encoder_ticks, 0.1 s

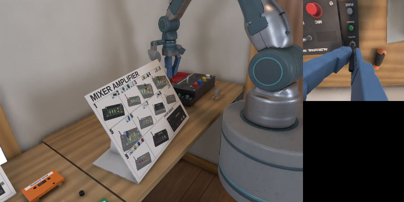R joints 16 25 111 0 44 3, 510 -136 946, 0 0 -100, 33 95 0, 6. Torso joints 160. Base. Camera -46 691 1282, 58 -69 -43, -78 -62 -7
2229,2331,3310,2052,2549,2080,6,160,0,0,2048

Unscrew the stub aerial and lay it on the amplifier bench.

2230,2316,3302,2052,2574,2081,0,160,0,0,2048
